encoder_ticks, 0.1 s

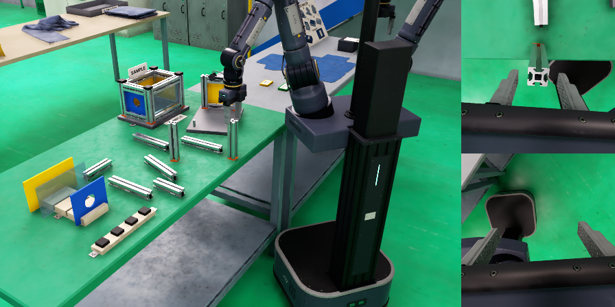R joints -14 -6 -12 106 -22 82 5, 333 -296 351, 0 0 -100, 0 -100 0, 110. L joints -24 9 -127 125 18 42 -78, 27 488 173, 0 0 -100, 58 -81 0, 55. Torso joints 595. Base. Camera -1457 961 888, 83 -26 -49, -30 -95 0
1884,1978,1907,3248,1803,2981,2110,110,1775,2154,599,3468,2248,2530,1162,55,595,0,0,2048

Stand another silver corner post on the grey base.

1884,1977,1907,3248,1803,2981,2110,110,1814,2087,679,3484,2168,2458,1242,54,595,0,0,2048
